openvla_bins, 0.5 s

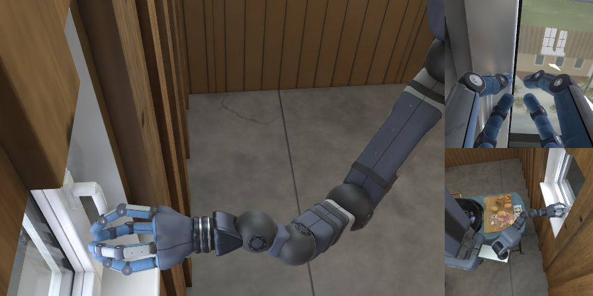R -197 151 832, -100 6 -3, 4 21 -98, 25, tips 0 -22 147, 19 0 147, 0 19 147, -20 -1 146. Base. Camera 2055, -2 -62 -78

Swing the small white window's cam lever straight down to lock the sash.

194 136 118 114 112 104 84 128 123 127 138 128 128 128 138 128 120 132 128 128 128 128
